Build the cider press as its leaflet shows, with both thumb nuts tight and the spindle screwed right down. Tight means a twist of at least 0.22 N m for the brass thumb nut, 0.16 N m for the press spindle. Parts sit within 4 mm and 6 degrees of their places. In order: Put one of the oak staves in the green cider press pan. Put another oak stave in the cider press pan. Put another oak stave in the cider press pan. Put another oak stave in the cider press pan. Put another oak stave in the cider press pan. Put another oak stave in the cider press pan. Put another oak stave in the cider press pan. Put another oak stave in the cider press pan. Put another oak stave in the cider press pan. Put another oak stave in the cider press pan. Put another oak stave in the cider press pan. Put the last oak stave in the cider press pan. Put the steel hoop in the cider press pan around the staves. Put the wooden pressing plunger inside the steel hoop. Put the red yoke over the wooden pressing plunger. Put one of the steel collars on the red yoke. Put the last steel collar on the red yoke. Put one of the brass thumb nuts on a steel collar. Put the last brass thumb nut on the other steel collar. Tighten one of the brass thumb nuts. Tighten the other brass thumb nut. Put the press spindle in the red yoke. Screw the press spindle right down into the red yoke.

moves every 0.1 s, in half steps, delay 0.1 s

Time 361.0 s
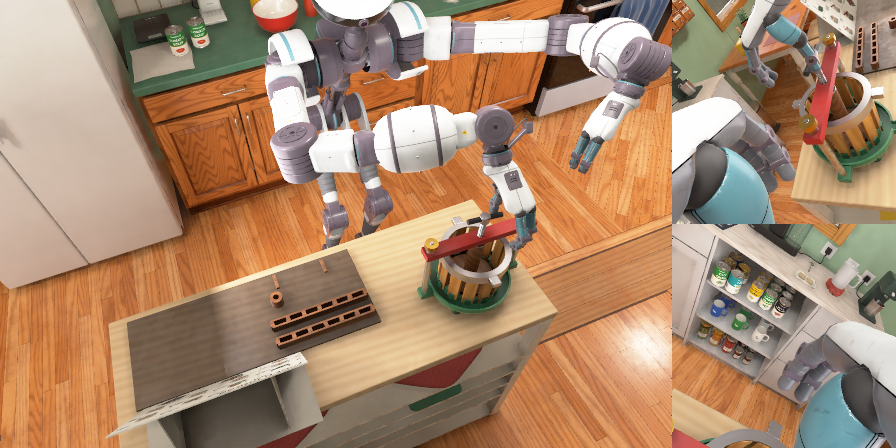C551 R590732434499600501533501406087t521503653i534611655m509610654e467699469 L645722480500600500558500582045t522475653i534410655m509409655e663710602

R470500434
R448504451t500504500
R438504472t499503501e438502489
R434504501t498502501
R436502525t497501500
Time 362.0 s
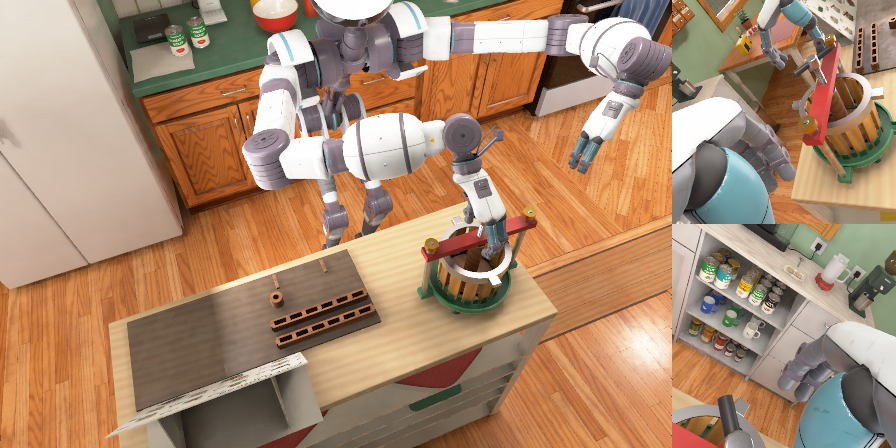C551 R573733432501600500533499406082t521508654i534611655m509610654e450701467 L644721479500600500558500582045t522475653i534410655m509409655e663711602

R565504531e564494506
R573504499t501497499e571496508
R567500474t502499500e567498509
R550500450e552500508
R528500438t503502500
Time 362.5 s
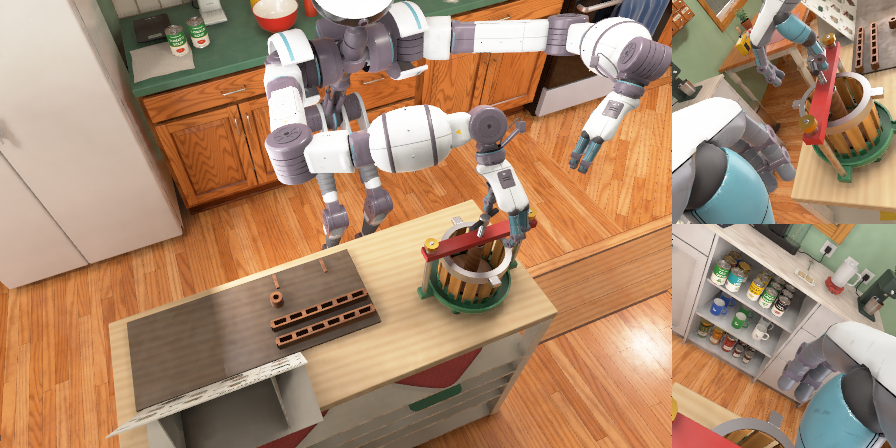C551 R588733437499600501533501406087t519503653i534611655m509610654e465699468 L645722480500600500558500582045t522475653i534410655m509409655e663710602

R499500432
R474500435t502503500
R449500448t500503501
R434502467t499503501e436506490
R429502498e426500490
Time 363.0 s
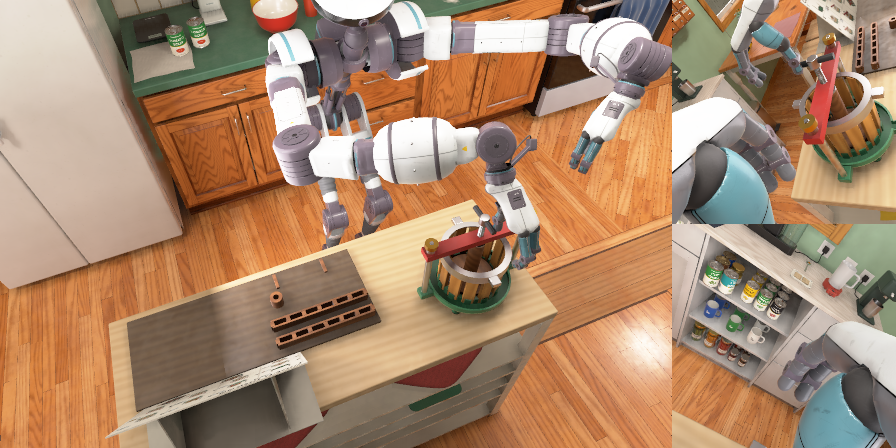C551 R587733422499600501533501406085t524505653i534611655m509610654e466701468 L645722480499600500558501582045t522475653i534410655m509409655e663710602

R435502526t498501500
R451500554t497500500
R472500567t497499500
R498502571t498498500e492492500
R524502566t499497500
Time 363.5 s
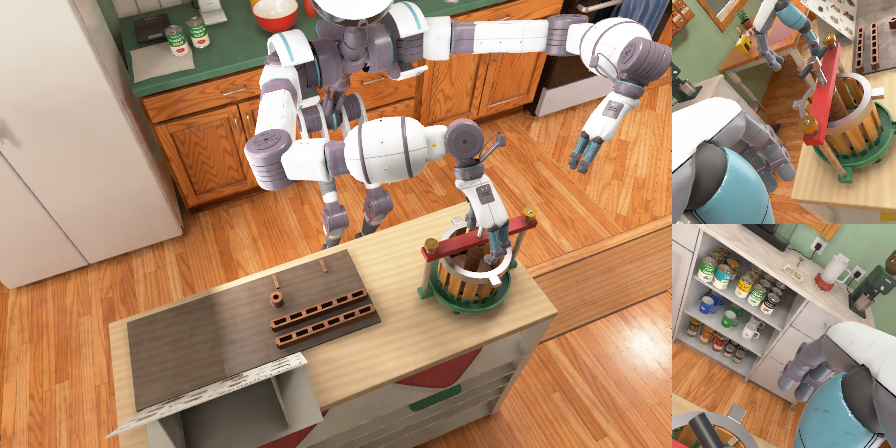C551 R573734429501600500533499405081t521509654i534611655m509610654e451701467 L644721479499600500558500582045t522475653i534410655m509409655e663710602

R546500551
R555500532t501497499
R542500515t501497499
Rt502498499
Rt502499500
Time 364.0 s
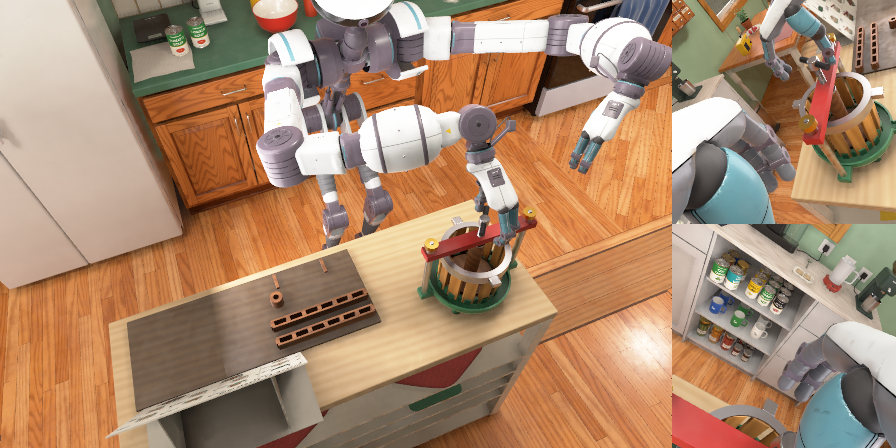C551 R583734440500600500533500406085t520505653i534611655m509610654e459700467 L645722480499600500558500582045t522475653i534410655m509409655e663710602

hold
hold
R483502511500468500500t501506500i500496500m500496500e453506495
R466504520500436500500t500509500i500493500m500493500
R465502515500414500500t500511500i500490500m500490500
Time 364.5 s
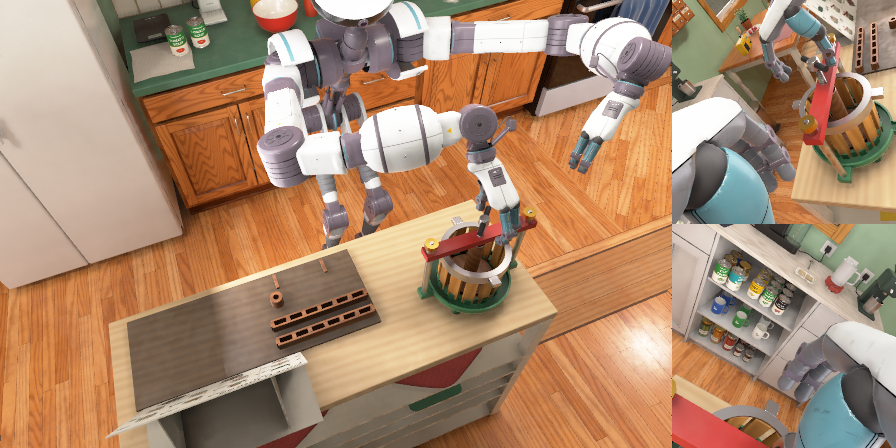C551 R582734441499600500539500408084t521505653i534610655m509609654e457700467 L645722480499600500558501582045t522475653i534410655m509409655e663710602

R481500506501410498500t500511500i500490500m500490500
R497500497501418498500t500511500i500489500m500489500e465538496
R503504495502434499500t500510500i500489500m500489500
R506502498502462499500t500509500i500489500m500489500
Rt500508500i500495500m500496500
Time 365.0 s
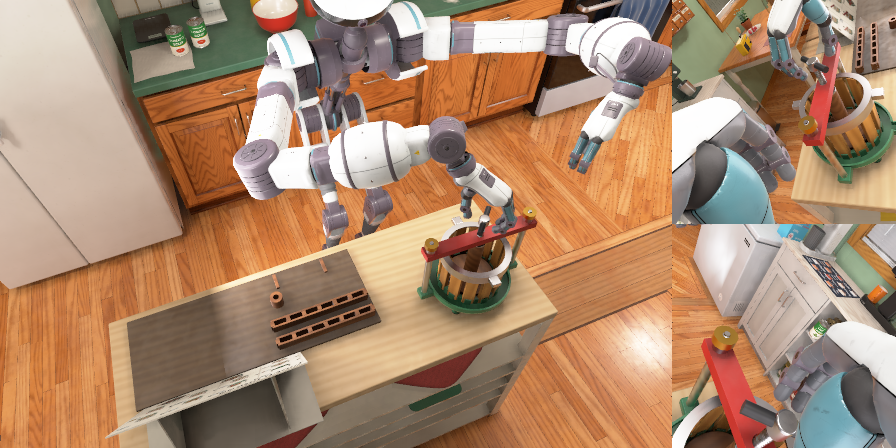C551 R577734443499600499589500454052t522521653i534594655m509593654e444709466 L644722479500600500558500582045t522475653i534410655m509409655e663710602

R498498501501498498500t500502500i500496500m500496500
Rt500502500
Rt500498500i500499500m499500500
Rt500503500i499498500m500499500
R502500499t499500500i500499500
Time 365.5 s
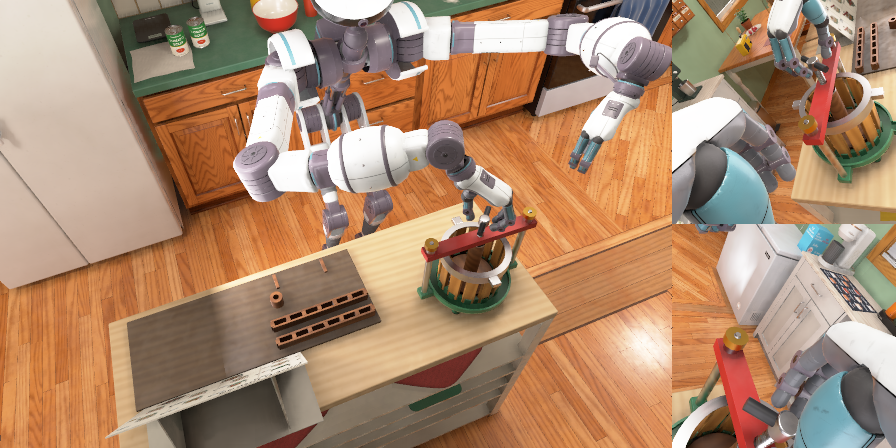C551 R577734443500600500592500460039t522527653i534587655m509587654e443710465 L644721480500600500558500582045t522475653i534410655m509409655e663710602

Rm501500500
Rt500504500i500498500m500498500
Rt500501500m500499500
Rt500504500i500495500m499496500
Rt500504500i500495500m500496500
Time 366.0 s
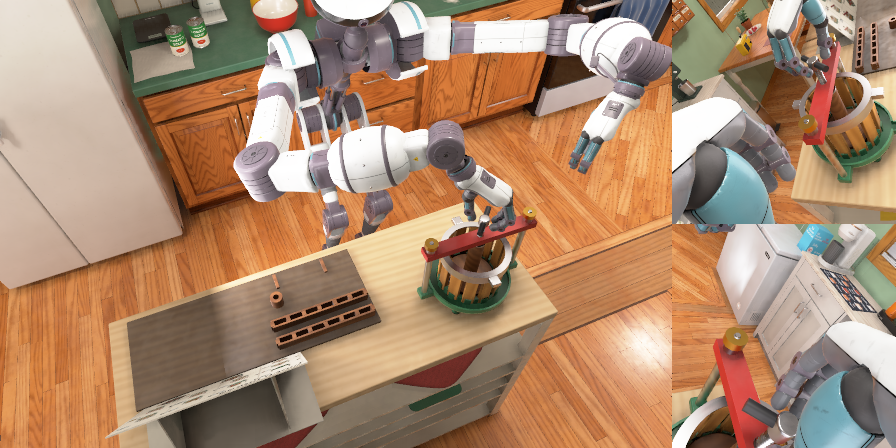C551 R578734443500600500592500460034t521530653i534584655m509585654e443710465 L645722480499600500558500582045t522475653i534410655m509409655e663710602

Ri500495500m500496500
Rt500504500i500495500m500496500
Rt500504500i500495500m500496500
Ri500495500m500496500
Rt500504500i500499500m500496500
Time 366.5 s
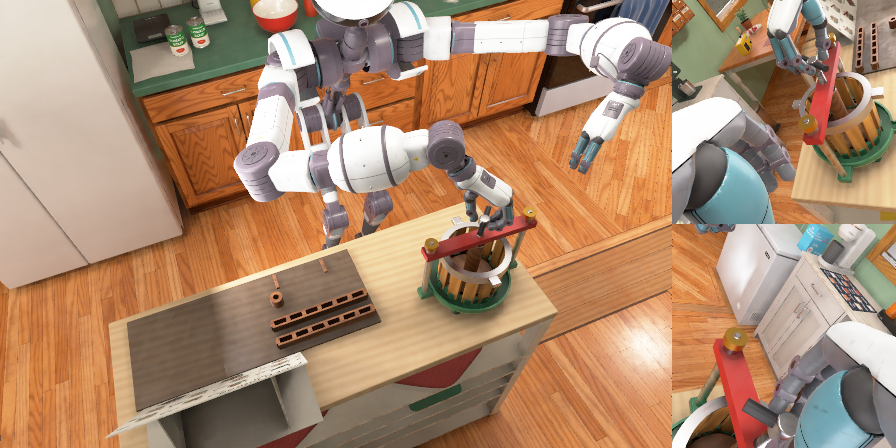C551 R578734443500600500592500460022t522536653i534577655m509579654e443710465 L645722480499600500558500582045t522475653i534410655m509409655e663710602

Rt500504500m500495500
Rt500501500m500501500
Rt500504499i499495499m500498499
Rt500508498i499493498m500496498
Ri499493498
Rt501508498i499493498m499495498
hold
Rt501509497
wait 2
R498500501501536502500t501514496i499491497m500493497e504494501
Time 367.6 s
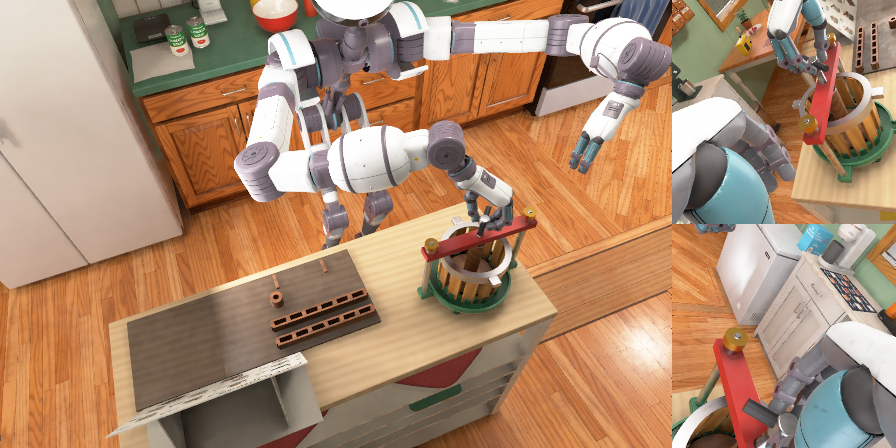C551 R578735443500600500592500460017t522539653i534575655m508577654e443710465 L645722480499600500558500582045t522475653i534410655m509409655e663710602

R498500501501572502500t501518495i498489497m500491497
R498500501500596500500t502519494i498489496m500491496
R498498501498602501500t502521493i497487496m500490496
R498498499499600502500t503522492i497487495m499489495e565456508
R498498499499592502500
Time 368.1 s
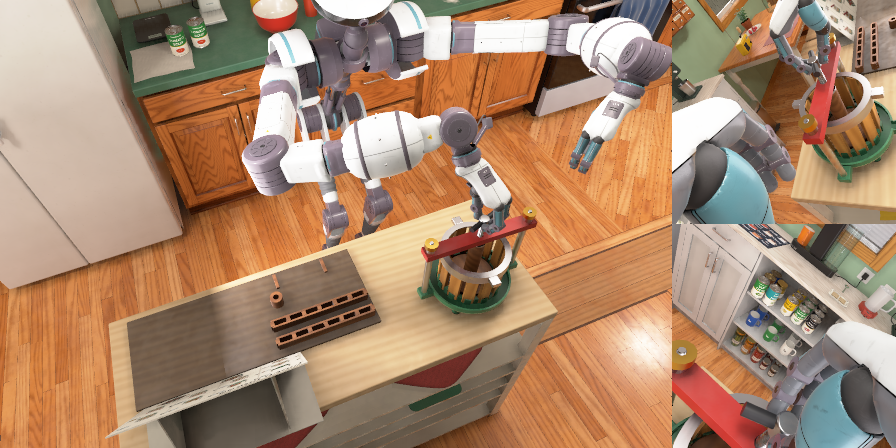C551 R578735443501600501547500412015t520540652i534574655m509577654e449706466 L645722480499600500558500582045t522475653i534410655m509409655e663710602

R496498499499578502500t505522493
R494498500499562502500
R494498500499540502500
R492498500499520502500t509522493m499487495e520486505
hold
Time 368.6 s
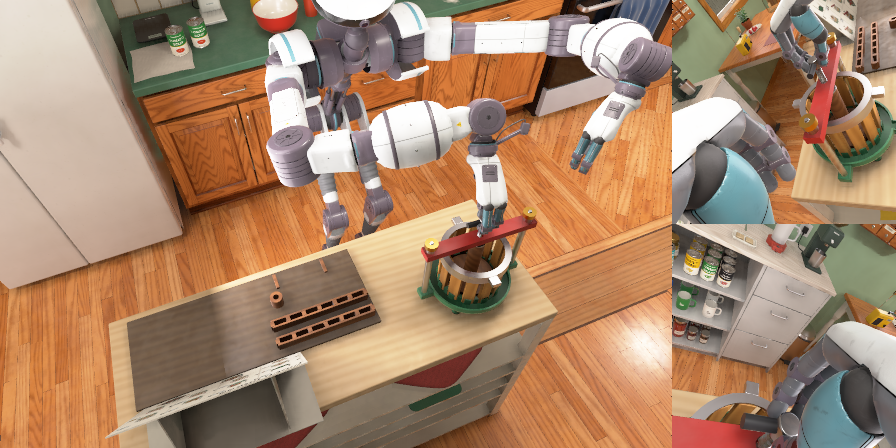C551 R579735443501600500497500400015t516540652i534572654m509578654e464700468 L645722479499600500558501582045t522475653i534410655m509409655e663711602

hold
hold
R491498498501514502500t512522493m499485494e508480506 Le500498500
R491498498501524502500e514462511
R490498501500528500500e516458512
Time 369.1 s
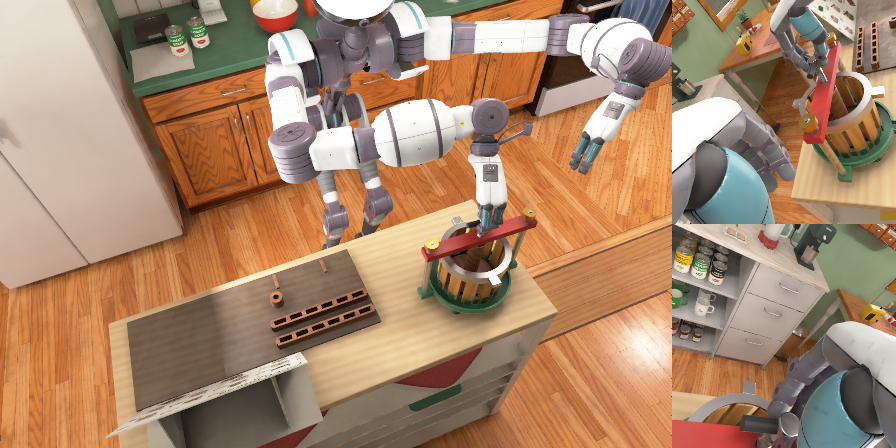C551 R579735443500600500492500400015t516540652i534572654m509578655e465698468 L645722479499600500558500582045t522475653i534410655m509409655e663710602

R490498501500526500500t514523493i498491497e514466511
hold
hold
hold
Rt508518495i498494498m498487495
Rt503506498i499498499m499495498
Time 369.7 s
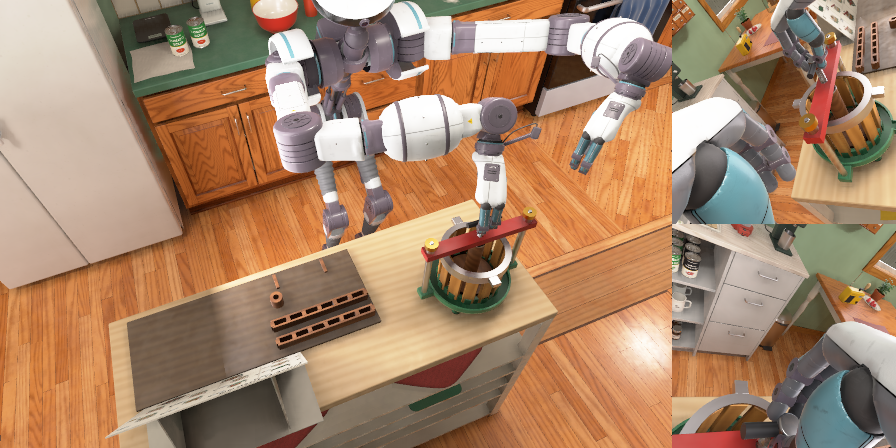C551 R579735442501600500480500402016t519539652i534571654m510580655e468692470 L645722479499600500558501582045t522475653i534410655m509409655e663710602

Rt499500500i500501500m500501500
Rt500499500
hold
Rt500500499i500500499m500500499
Rt499499499i499501499m500501499
Rt500495500i500508500m499505499
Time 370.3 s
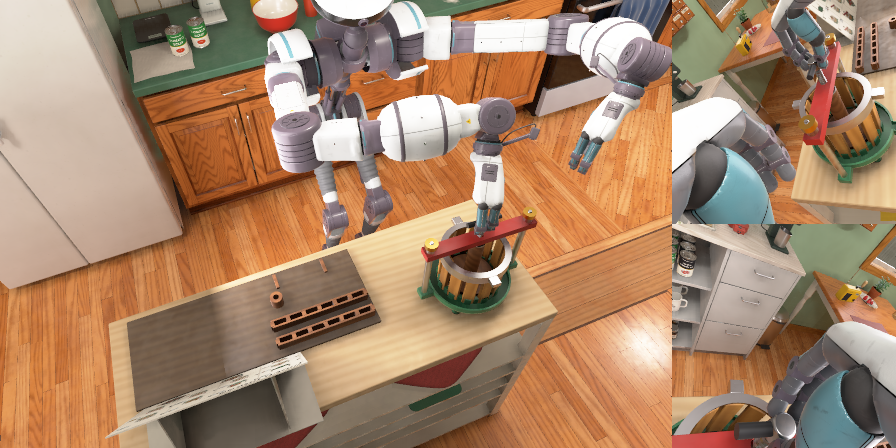C551 R577735442501600500478500402023t519536653i535575654m511583655e468692470 L644722479499600500558500582045t522475653i534410655m509409655e663710602

Rt501490500i500513500m499508499
Rt502491501i499515500m498508499
Rt502496501i499507501m499504500
Rm500499500
Rt501498500i500501500m500500501
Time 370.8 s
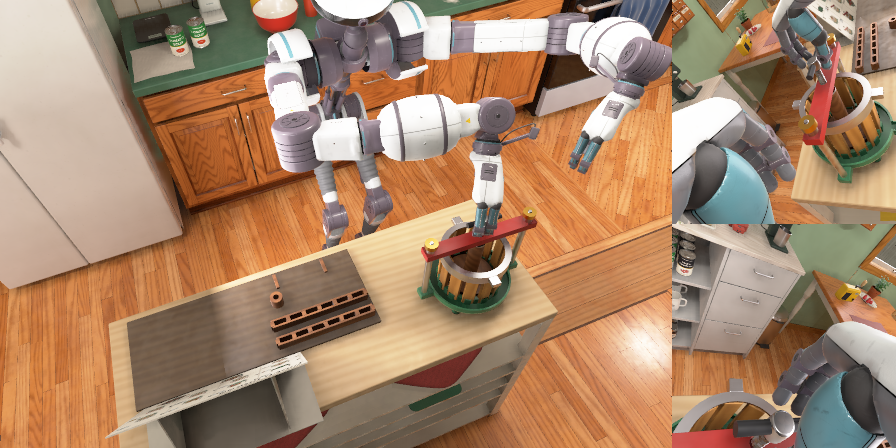C551 R577734443500600500478500402044t521527653i534590655m509592654e468691470 L644722480500600500558500582045t522475653i534410655m509409655e663710602

R502496499t500494500i500505500m500504500e505492503
R500488500t500491500i500509500m500508500e502472508
R498464501t500489500i500511500m500510500e499440517
R494436502500498500500t500489500i500511500m500511500e491416526
R485408506500486500500t500489500i500511500m500510500e471422523
